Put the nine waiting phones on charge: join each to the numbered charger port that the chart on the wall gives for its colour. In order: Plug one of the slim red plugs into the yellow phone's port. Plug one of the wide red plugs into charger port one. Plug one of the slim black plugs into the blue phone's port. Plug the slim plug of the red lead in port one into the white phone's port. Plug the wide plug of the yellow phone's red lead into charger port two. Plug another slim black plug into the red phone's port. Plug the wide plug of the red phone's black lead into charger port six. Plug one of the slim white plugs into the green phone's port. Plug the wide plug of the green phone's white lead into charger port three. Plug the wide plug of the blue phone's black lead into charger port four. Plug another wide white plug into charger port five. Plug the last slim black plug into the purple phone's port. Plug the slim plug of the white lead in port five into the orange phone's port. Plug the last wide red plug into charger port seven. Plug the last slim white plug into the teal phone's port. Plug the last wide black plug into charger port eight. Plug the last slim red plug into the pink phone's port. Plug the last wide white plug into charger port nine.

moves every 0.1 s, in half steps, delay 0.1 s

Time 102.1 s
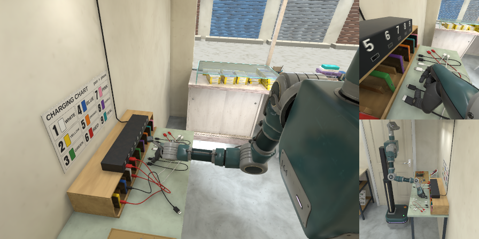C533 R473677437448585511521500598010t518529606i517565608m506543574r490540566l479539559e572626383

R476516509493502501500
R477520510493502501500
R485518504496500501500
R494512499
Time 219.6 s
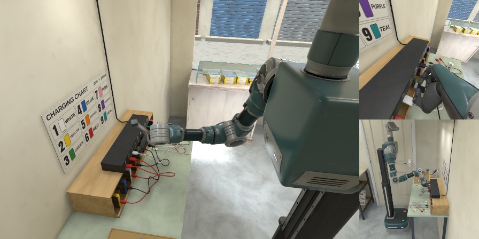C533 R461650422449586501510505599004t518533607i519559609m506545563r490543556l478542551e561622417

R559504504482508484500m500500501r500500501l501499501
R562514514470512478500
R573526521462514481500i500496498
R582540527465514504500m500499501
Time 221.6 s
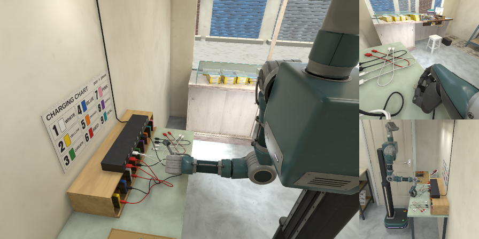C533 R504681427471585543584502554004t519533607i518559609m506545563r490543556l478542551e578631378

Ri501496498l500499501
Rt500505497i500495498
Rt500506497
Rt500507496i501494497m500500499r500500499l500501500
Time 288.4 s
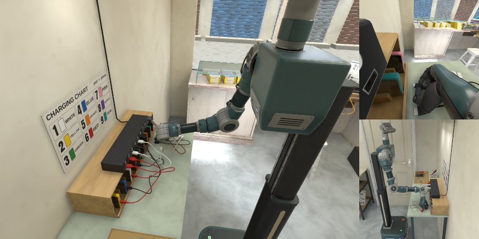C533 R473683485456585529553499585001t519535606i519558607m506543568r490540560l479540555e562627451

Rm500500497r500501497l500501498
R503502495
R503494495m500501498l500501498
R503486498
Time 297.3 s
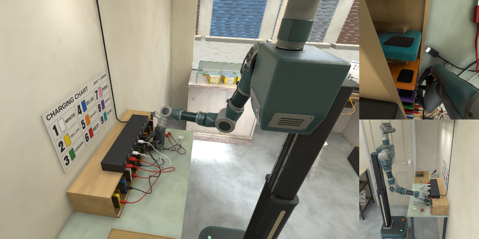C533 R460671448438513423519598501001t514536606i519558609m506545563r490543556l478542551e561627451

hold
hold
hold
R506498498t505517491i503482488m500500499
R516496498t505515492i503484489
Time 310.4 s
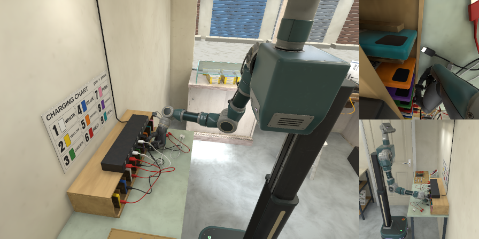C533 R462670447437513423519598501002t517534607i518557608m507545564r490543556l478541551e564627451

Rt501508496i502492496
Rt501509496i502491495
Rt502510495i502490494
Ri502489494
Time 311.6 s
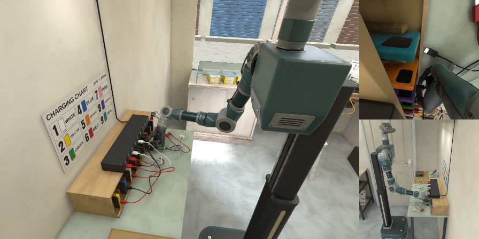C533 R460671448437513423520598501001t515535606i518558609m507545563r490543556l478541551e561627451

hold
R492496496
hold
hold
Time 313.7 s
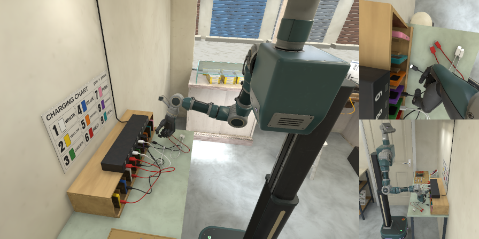C533 R475663464442552438523584549007t518531607i518563608m507543574r490540566l479539559e578625461

R524494514560496496500
R524496514560496496500
R522498515560496496500
R522500515560498499500e515496509
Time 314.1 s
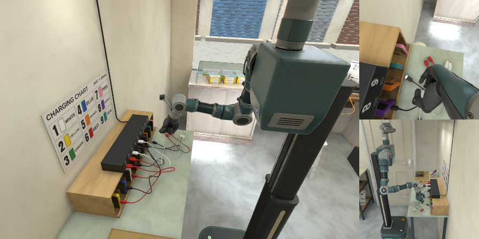C533 R480663468446576464523555580007t518531607i518563608m507543574r490540566l479539559e583624463

R521504517559498497500
R518506514554498498500
R514506512546498500500
R513506510534500498500
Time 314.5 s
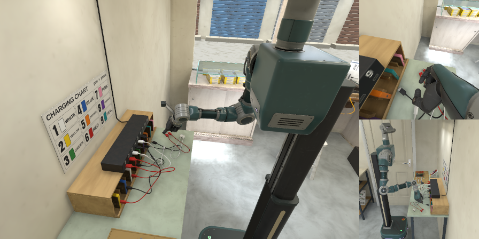C533 R484663473448585496522519596007t518531607i518563608m507543574r490540566l479539559e585624464

R511506511524500499500
R508504507514500499500
hold
hold
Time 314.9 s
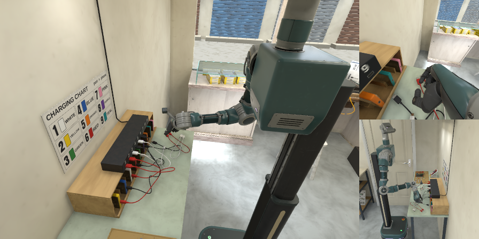C533 R486665476448585511522500598007t518531607i518563608m507543574r490540566l479539559e586624463

hold
R504500486500510500500t499495500i499504500
R505502473500522500500
R505506461498534501500e465522446
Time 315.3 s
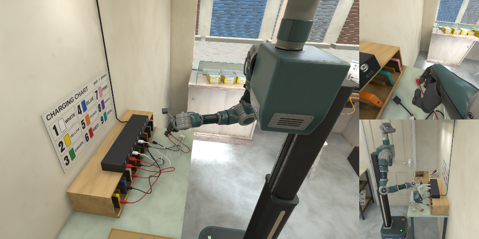C533 R487665476449585513524500597008t518530607i518564608m507543574r490540566l479539559e586624462

R501510456501542502500e455522436
R500514452500548500500
R498516448500550500500
R499518450500552500500
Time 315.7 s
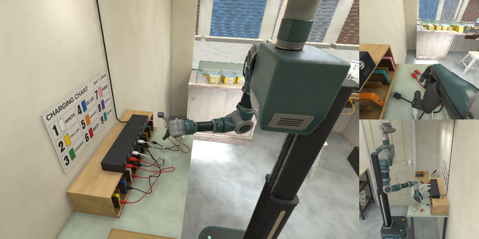C533 R487667468454585526549500587014t517526607i517567608m507543574r490540566l479539559e577629449

R498524453500550500500
R498526458500544500500
R497526467500536500500
R495528478500524500500
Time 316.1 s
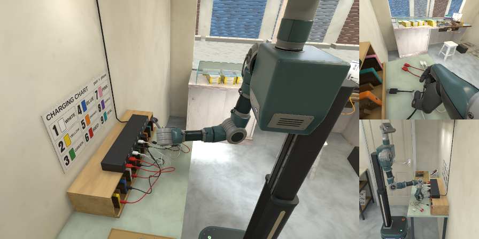C533 R487672459465585540576500565014t517526607i517567608m507543574r490540566l479539559e565630433

R493530488
R495520494
R499506496500500500500
hold
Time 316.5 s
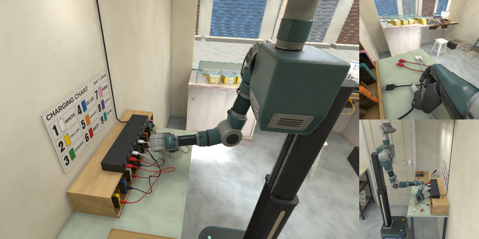C533 R485677456470585544582500557014t517526607i517567608m507543574r490540566l479539559e560629428

hold
R498510507e491498512
R492518516499500498500
R491522517
R493518511t500501500
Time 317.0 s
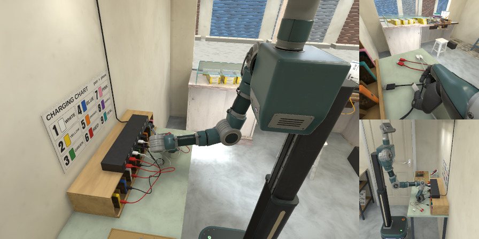C533 R485679458470585544582500557014t517526607i517567608m507543574r490540566l479539559e558629430

R498514504
R501512502
Rt500501499
hold
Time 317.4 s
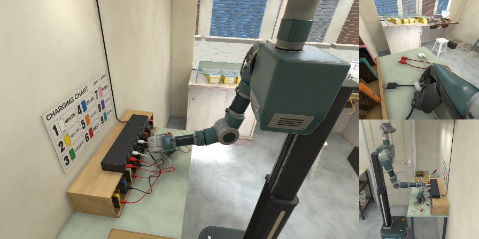C533 R483682459471585543583500556014t517526607i517567608m507543574r490540566l479539559e557628430

R503504500
hold
Rt500503500i501497500
Rt500505501i501495500
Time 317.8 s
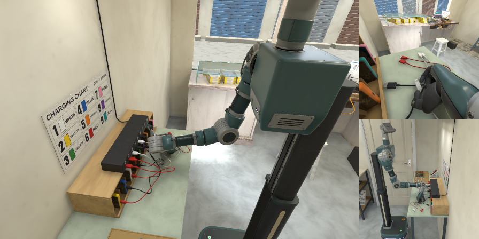C533 R483682459471585543583500556013t518527606i517567608m507543574r490540566l479539559e556628430

Ri501495500
Rt499504500i500495500
Rt499498499i500494499
Rt499499499i500499499
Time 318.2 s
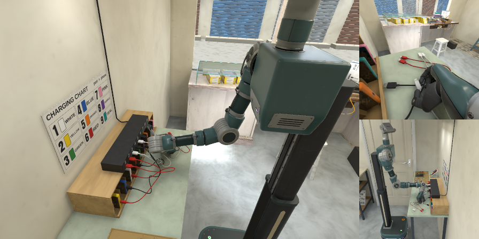C533 R483682459471585543583500556008t518529607i518562608m507543574r490540566l479539559e556628430

Rt500503498i501497498r500500499
Rt500505498i501497498m500500498r500500497l500500498
Rm500500497
Rt499504499i500496499m500500497r500500497l500500497
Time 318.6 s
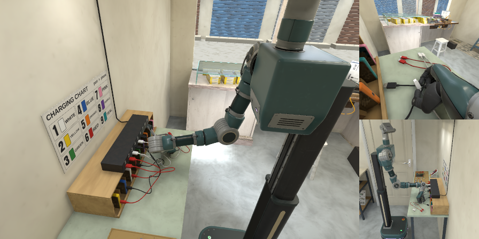C533 R484682459471586543583500556006t519530606i519559607m507543573r490540565l479539559e556628430

Rm500500497
Rr500501498l500501498
Rt499503499i501496498r500501498
Rt499503499i501495498m500501499
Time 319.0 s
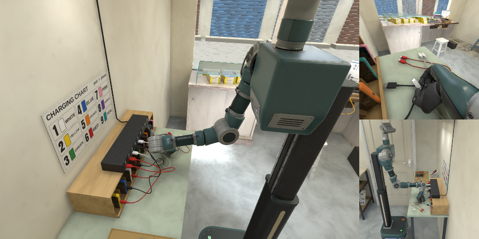C533 R483682459471585543583500556004t519532606i518559608m507543569r490540562l478540556e556628430

hold
hold
R501498502
R499494506
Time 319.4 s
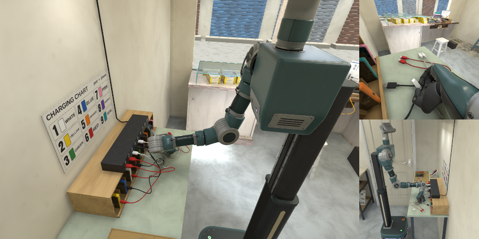C533 R483682459471585543583500557004t519533606i518559608m507544568r490541561l478540555e556628430

R496494511
R494494512t500504498i501495498
R491496512t500505498i501494498m500500499r500501499l501500499
R491498512t500504498i501495498m500500497r500501497l500501498
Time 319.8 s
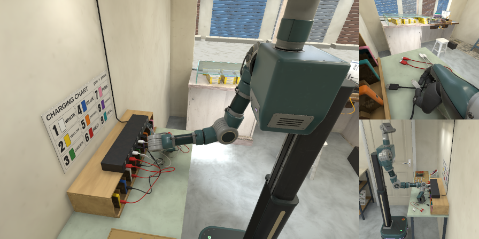C533 R482681461471585543583500556003t518533607i519557608m507544568r490541561l478540555e556628431

hold
hold
hold
hold
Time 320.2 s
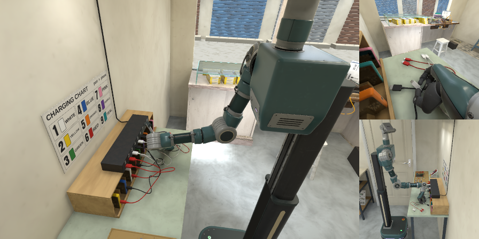C533 R481681463471585543583500556003t517533607i519557608m507544565r490542558l478541553e554628432

R502500499
hold
R502500499500494500500
R502498499500482500500
R502498499500468500500
R500498497500454500500
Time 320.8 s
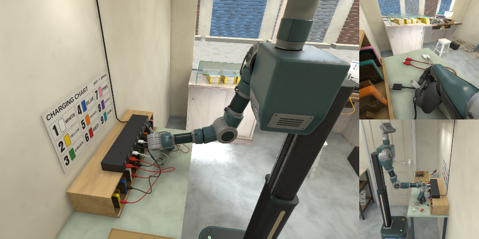C533 R481681463469585541579500561003t517533607i519557608m507544565r490542558l478541553e556628432

R499500496500444500500e561508549
R499500496501438502500
R498500497501436502500t501505497
R499500496500438500500i501495498m500500499l501500499
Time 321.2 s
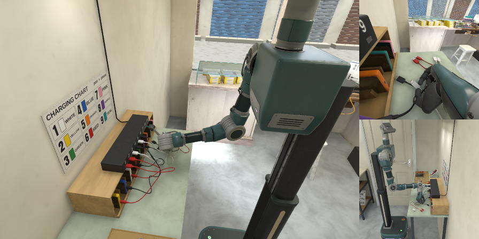C533 R480681462456585528552500585003t517533607i519557608m507544565r490542558l478541553e568630441

R498502497500446500500i500495498e546488565
R499504496500456500500r499501499
R499506496500468500500t501507497i501494497m500501499r499501498l500500499
R502506496t500507496i501493496
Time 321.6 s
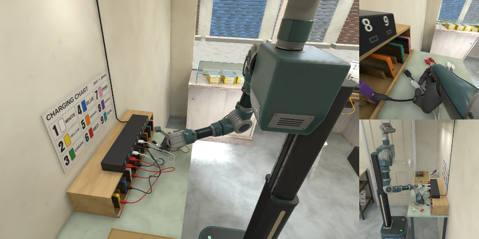C533 R479682461449586509517499599003t518533607i518557608m507544565r490542558l479541552e578628453

R502506496t500508496i502492496m500501499
Rt500509495i502491496
R500506497m500500499
hold
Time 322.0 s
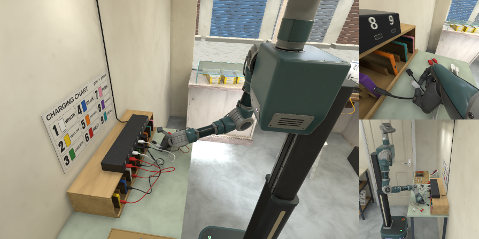C533 R479682461448585505510499600003t519533607i519557608m507545563r490543556l478541551e580627456

R502506499500500500500
hold
hold
Rt500508496i501493497m500500501
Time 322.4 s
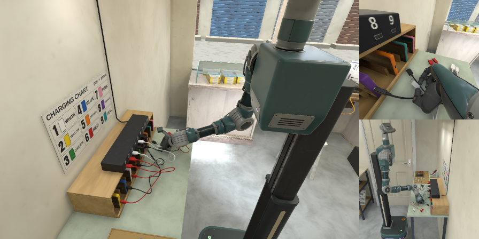C533 R479682461448585505509500600003t519533607i520557608m507545563r490543556l478541551e580627456

Rt500503499i500499499m500499505r500500503l501499502
Rt499497500i499506500m499499506r500498508l501498506
Rt498495501i498509500m499498508r500499506l500499504
Rt498494502i498509501m500499507
